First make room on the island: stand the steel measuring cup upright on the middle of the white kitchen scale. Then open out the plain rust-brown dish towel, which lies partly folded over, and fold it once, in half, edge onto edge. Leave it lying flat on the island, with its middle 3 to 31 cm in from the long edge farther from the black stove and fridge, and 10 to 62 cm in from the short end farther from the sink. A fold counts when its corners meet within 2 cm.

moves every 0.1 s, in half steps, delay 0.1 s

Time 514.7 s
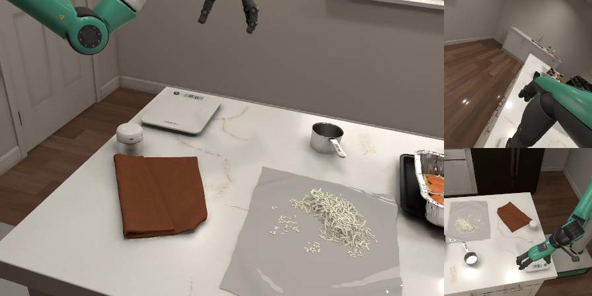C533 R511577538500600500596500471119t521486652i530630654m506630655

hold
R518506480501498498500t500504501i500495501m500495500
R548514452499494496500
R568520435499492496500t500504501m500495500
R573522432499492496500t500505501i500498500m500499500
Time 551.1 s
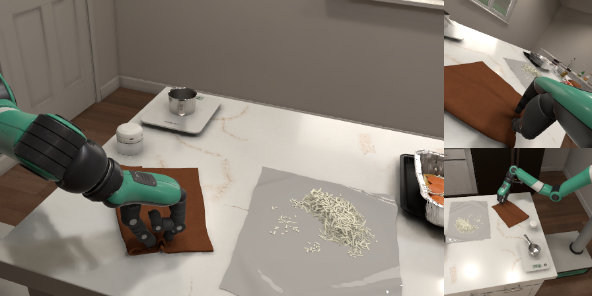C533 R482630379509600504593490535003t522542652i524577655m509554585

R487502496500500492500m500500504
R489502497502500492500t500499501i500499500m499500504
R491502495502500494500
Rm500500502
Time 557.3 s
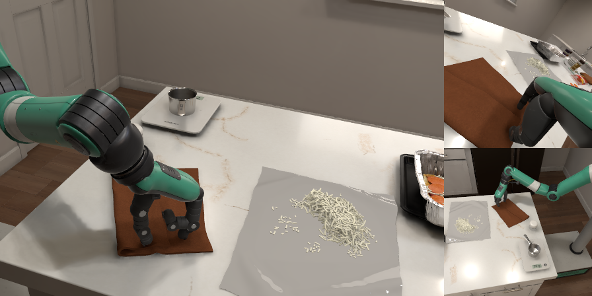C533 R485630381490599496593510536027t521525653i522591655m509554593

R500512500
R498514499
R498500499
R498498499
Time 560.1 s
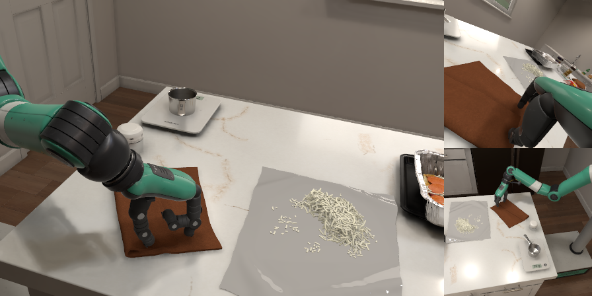C533 R487629381502600500593498536030t521523653i522593655m509554593

R491508495501500498500t500504500i501495500
R490506497t500503500i500495500
R490504497t500503500i500495500
R490502497t500502501i500495500
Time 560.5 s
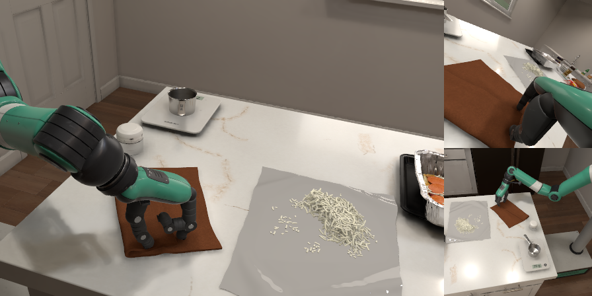C533 R485630380503600501593497536021t521529653i522587655m509554593

R489502495t500502501i501495500
R489504495501500498500t500502500i501495500
R491502495501500496500t500503500i501495500
R490502497504500495500t499503500i500495500
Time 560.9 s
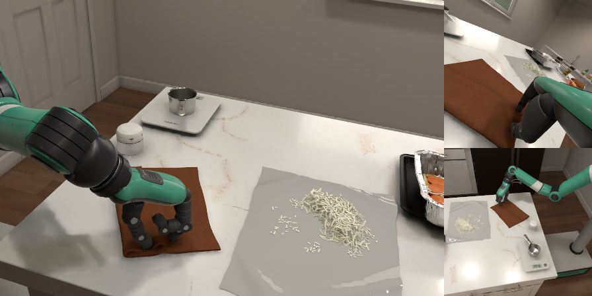C533 R483630379505600501593495536012t522535653i524580655m509554593

R489502497505500491500i500495500
R487502496503500489500t500502501i500495500
R487502494506500485500t500502501i501495500
R487502494507500483500t500502501i501495500
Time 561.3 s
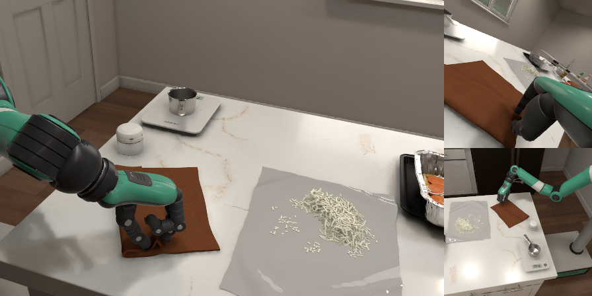C533 R481629378512599504592487536004t521540653i524574655m509554593

R485504494508500481500t500503500i501495500
R487504496508500481500t500503500i501495500
Rt500502501i501494500
R496504499501500496500t500501501i500494500
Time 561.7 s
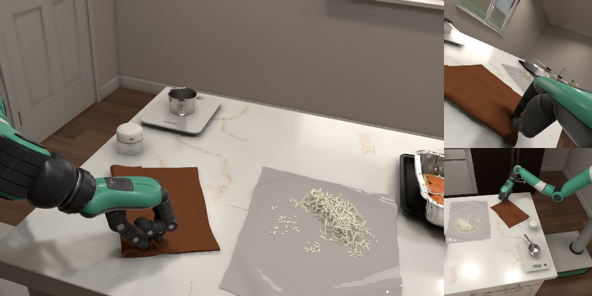C533 R479629378524597509590475535000t522546653i525570656m509554593

Rt500503501i501492499
Rt500504500i501494498
R500504500t500505500i501496499
Rt500504499i501492498
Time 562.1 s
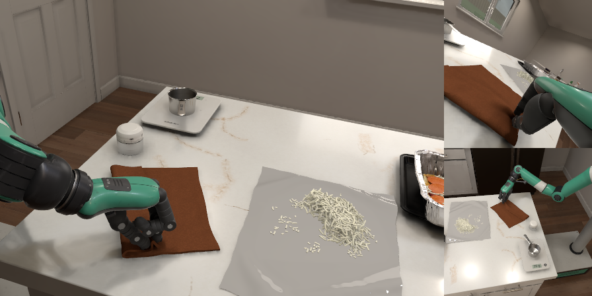C533 R479629378524597509590474535000t521548654i525570657m509554593

Rt501509497i502485496m500500497
Rt501515495i503479493m500499496
R498502499501502498500t501516494i503480493m500500496
R487478502504504487500m500500496
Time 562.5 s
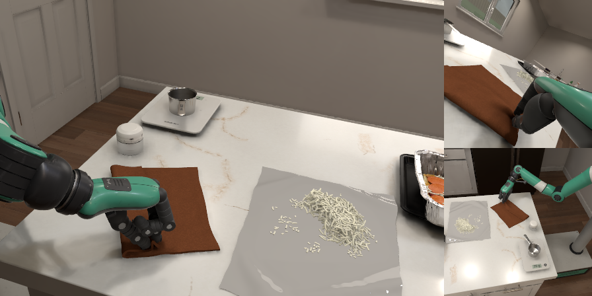C533 R479629378525597509590474534000t522547654i525568656m509554589

R471452506507508475500m500500496
R461444505508512467500m500500496
R457452506508512465500m500500496
R453462509510510466500m500500496
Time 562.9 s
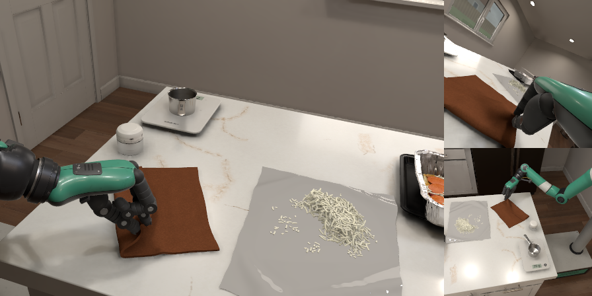C533 R472618379546588511584453526000t521547653i525568656m509554584

R452470508510510466500m500500496
R450484508510512467500m500501497
R449498510510512467500
R451510510508510467500m500502499
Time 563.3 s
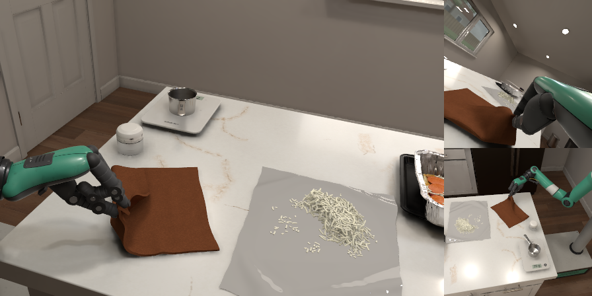C533 R462614381567573512572432515000t521547653i525568656m509555579

R451520510507510469500
R452530508506508479500
R456538508
R458542508
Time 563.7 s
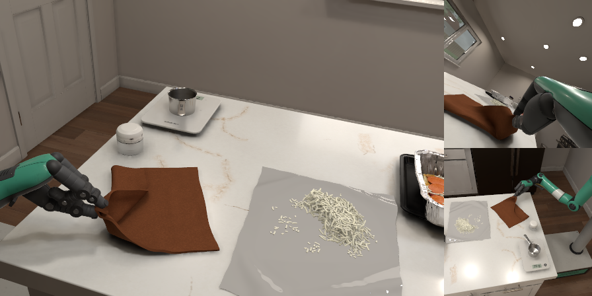C533 R451620383578562510561421509000t521547653i525568656m509556579

R462540508
R475526505
hold
hold
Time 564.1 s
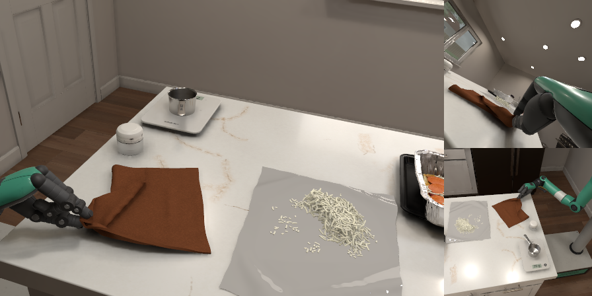C533 R447625384578562510561421509000t521547653i525568656m509556579

hold
R500500500
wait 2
R498496499t502515495
R498494499t501505498i501492497m500499503
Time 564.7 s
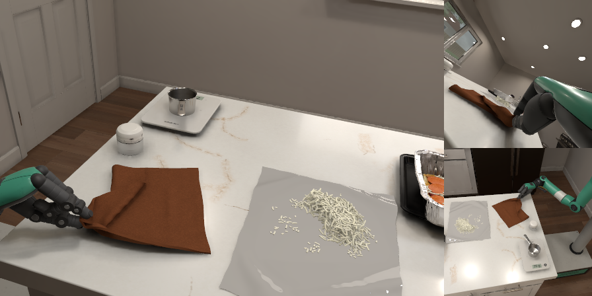C533 R446625384578562511561421509000t521547653i525568656m509556579

R498494499t500486500i498514500m500498509
R494494498t500472500i497526500m500499509
R480490498t501471500i497532499m500500508
R470484497499500502500t500483500i498518499m500501504
